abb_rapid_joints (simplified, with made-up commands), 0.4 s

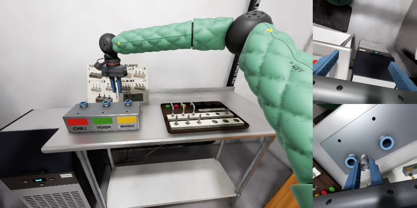R joints 120 13 -105 88 -61 84 -92, 752 132 1118, 0 0 -100, 31 95 0, 20. L joints 18 113 6 121 122 -98 31, 485 516 1200, 0 0 -100, 0 100 0, 110. Torso joints 555. Base. Head -6 27. Camera 151 -4 1343, 88 -10 -46, -10 -99 1
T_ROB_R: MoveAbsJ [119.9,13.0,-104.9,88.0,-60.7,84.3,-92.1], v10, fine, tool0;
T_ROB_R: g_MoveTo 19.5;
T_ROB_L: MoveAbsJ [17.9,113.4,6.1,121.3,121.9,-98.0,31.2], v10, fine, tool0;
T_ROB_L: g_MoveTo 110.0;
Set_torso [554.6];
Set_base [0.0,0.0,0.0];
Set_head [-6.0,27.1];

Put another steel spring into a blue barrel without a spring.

T_ROB_R: MoveAbsJ [118.6,7.8,-104.3,83.8,-60.8,83.8,-90.8], v150, fine, tool0;
T_ROB_R: g_MoveTo 0.4;
T_ROB_L: MoveAbsJ [17.9,113.4,6.1,121.5,121.9,-97.9,31.3], v10, fine, tool0;
Set_torso [556.0];
Set_base [-0.1,0.2,0.0];
Set_head [-5.9,27.0];
